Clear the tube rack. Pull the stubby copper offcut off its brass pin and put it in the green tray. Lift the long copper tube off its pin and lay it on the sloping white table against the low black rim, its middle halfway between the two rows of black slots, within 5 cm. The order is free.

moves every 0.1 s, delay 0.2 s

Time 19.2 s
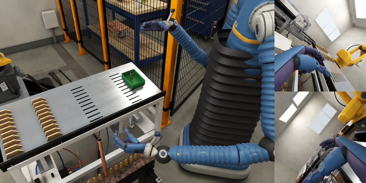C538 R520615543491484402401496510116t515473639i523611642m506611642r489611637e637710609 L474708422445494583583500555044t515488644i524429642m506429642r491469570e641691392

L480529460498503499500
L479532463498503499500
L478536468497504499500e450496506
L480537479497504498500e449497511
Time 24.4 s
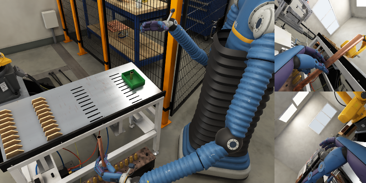C538 R520615543491484402401496510116t515473639i523611642m506611642r489611637e637710609 L450742414455500589589500545018t513475644i524442641m506442642r491465558e602691402

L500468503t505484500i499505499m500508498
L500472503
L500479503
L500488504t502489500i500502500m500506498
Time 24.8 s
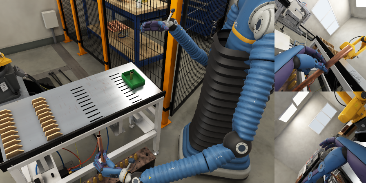C538 R521615543491484402401496510116t515473639i523611642m506611642r489611637e637710609 L450731413455501589589500545013t515472644i523446641m506444642r491465558e607689396

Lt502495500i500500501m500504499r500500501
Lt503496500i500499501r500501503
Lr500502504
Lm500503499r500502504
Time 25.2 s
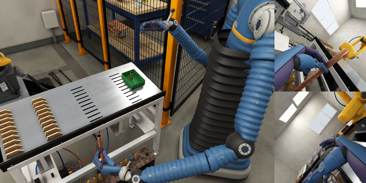C538 R520615543491484402401496510116t515473639i523611642m506611642r489611637e637710609 L450729414455500589589500545014t515473644i523445642m506444642r491465559e608688395

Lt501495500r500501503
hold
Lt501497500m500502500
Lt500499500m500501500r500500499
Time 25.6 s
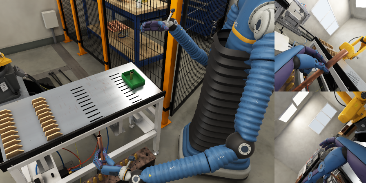C538 R520615543491484402401496510116t515473639i523611642m506611642r489611637e637710609 L450728414455500589589500545015t515474644i523444642m506444642r491467563e608688395

Lt500501500m500499500
Li500499500
Lt501501500i500498500m500498500
Lt501501500i500498500
L500498502t500505500i500495500m500495501
Lt500509500i500491500m500491501r500501503
Lt500510500i500491500m500490501r500501505
